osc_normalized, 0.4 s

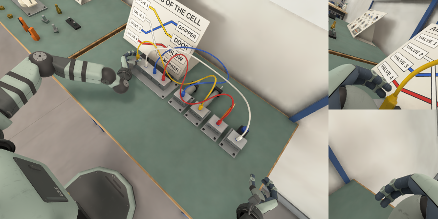R 561 -446 168, 78 46 -43, 45 -88 -13, 30, tips 12 18 104, 20 61 105, 5 61 105, -8 34 56. L 690 254 74, 98 -4 -20, -4 -100 -1, 30, tips 13 -18 104, 20 -61 106, 5 -61 105, -8 -34 55. Base. Camera 292 -237 738, 37 26 -89, 68 -73 7

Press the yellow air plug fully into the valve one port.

[-0.012, 0.004, 0.007, 0.000, 0.000, 0.000, 0.25, 0.000, 0.000, 0.000, 0.000, 0.000, 0.000, 0.000, 0.000, 0.000, 0.000, 0.000, 0.000, -0.003, 0.000, 0.003, 0.000, 0.000, 0.000, 0.25, 0.000, 0.000, 0.000, 0.000, 0.000, 0.000, 0.000, 0.000, 0.000, 0.000, 0.000, 0.000, 0.000, 0.000, 0.000]
